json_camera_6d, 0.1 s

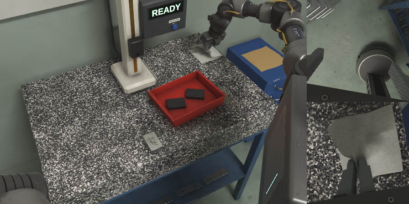R 268 -270 1479, -15 44 88, 89 -32 31, 6. L -240 347 605, 1 69 72, 32 -68 65, 110. Camera 940, -1 -69 -72
{"right": {"position": [0.268, -0.270, 1.479], "rotation": [-0.420, -0.839, 0.345, 0.894, -0.319, 0.314], "gripper": 0.006}, "left": {"position": [-0.240, 0.347, 0.605], "rotation": [-0.947, -0.224, 0.232, 0.322, -0.684, 0.655], "gripper": 0.110}}

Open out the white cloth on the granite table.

{"right": {"position": [0.268, -0.271, 1.477], "rotation": [-0.420, -0.839, 0.346, 0.895, -0.318, 0.314], "gripper": 0.004}, "left": {"position": [-0.241, 0.347, 0.605], "rotation": [-0.946, -0.224, 0.232, 0.323, -0.684, 0.654], "gripper": 0.110}}
